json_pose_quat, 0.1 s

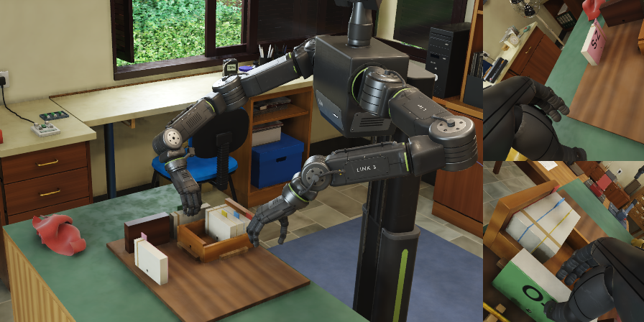R 518 -16 969, -1 0 -100, -41 91 0, 29, tips 13 20 104, 17 60 105, 3 63 105, -10 63 102, -23 64 92. L 411 396 1083, 1 -1 -100, -97 26 -1, 42, tips 12 -12 105, 18 -67 106, 3 -66 105, -10 -67 102, -23 -69 91. Base. Camera 823 1683 1835, -24 -89 -38, -97 25 3
{"right": {"position": [0.518, -0.016, 0.969], "rotation": [0.003, 0.210, -0.978, 0.001], "gripper": 0.029, "thumb": [0.013, 0.020, 0.104], "index": [0.017, 0.060, 0.105], "middle": [0.003, 0.063, 0.105], "ring": [-0.010, 0.063, 0.102], "little": [-0.023, 0.064, 0.092]}, "left": {"position": [0.411, 0.396, 1.083], "rotation": [0.000, -0.608, 0.794, -0.004], "gripper": 0.042, "thumb": [0.012, -0.012, 0.105], "index": [0.018, -0.067, 0.106], "middle": [0.003, -0.066, 0.105], "ring": [-0.010, -0.067, 0.102], "little": [-0.023, -0.069, 0.091]}, "base": [0.000, 0.000, 0.000]}

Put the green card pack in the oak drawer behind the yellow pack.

{"right": {"position": [0.519, -0.016, 0.966], "rotation": [0.002, 0.210, -0.978, 0.002], "gripper": 0.032, "thumb": [0.013, 0.017, 0.105], "index": [0.017, 0.062, 0.105]}, "left": {"gripper": 0.043, "index": [0.017, -0.067, 0.105]}}
